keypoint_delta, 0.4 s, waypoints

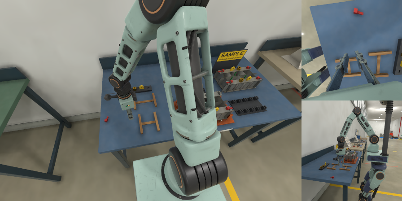R -119 637 368, 1 100 -1, -33 1 94, 27. Base. Camera 728, 0 81 59, 100 0 0

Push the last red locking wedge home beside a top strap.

R393525496524501522473500479 B500500500
